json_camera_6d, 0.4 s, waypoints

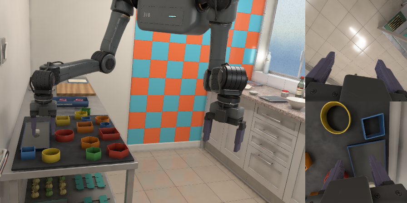R -432 118 1109, -10 96 26, -94 0 -35, 58. L 218 129 889, -9 96 26, -79 -23 57, 94. Base. Camera 524, 9 -96 -26
{"right": {"position": [-0.432, 0.118, 1.109], "rotation": [0.335, 0.273, -0.902, -0.937, -0.002, -0.349], "gripper": 0.058}, "left": {"position": [0.218, 0.129, 0.889], "rotation": [-0.607, 0.153, -0.780, -0.790, -0.227, 0.570], "gripper": 0.094}, "base": [0.000, 0.000, 0.000]}

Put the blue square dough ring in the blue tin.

{"right": {"position": [-0.463, 0.153, 1.039], "rotation": [0.383, 0.267, -0.884, -0.919, 0.015, -0.393], "gripper": 0.058}, "left": {"position": [0.218, 0.129, 0.889], "rotation": [-0.607, 0.153, -0.780, -0.790, -0.227, 0.570], "gripper": 0.094}, "base": [0.000, 0.000, 0.000]}
